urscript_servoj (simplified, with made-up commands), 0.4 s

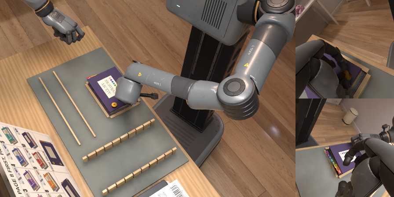R joints 10 99 -35 97 -46 76 64, 378 -366 174, 0 0 -100, -31 95 0, 18, tips 17 22 108, 26 70 109, 6 44 75, -13 40 66. L joints 77 30 -97 102 114 -43 -66, 356 -91 45, -1 -2 -100, 69 72 -2, 6, tips 17 -29 107, 25 -58 109, 6 -45 64, -14 -43 57. Torso joints 730. Camera 903 357 1091, -47 -31 -83, -63 77 6
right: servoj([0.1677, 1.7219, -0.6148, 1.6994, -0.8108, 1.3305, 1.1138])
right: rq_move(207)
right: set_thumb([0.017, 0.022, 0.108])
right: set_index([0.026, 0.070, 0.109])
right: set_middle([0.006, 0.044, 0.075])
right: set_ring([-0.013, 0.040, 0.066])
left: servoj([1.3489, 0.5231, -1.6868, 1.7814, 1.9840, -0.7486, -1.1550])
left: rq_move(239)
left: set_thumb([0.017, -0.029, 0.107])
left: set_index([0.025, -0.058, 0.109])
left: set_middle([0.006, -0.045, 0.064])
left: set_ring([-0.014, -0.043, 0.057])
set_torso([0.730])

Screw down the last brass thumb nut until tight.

right: servoj([0.1698, 1.7187, -0.6158, 1.6984, -0.8137, 1.3310, 1.1160])
left: servoj([1.3346, 0.4268, -1.6341, 1.6503, 2.0555, -0.9827, -1.4220])
left: rq_move(237)
left: set_thumb([0.017, -0.027, 0.107])
left: set_index([0.025, -0.055, 0.107])
left: set_middle([0.006, -0.045, 0.065])
left: set_ring([-0.014, -0.043, 0.058])
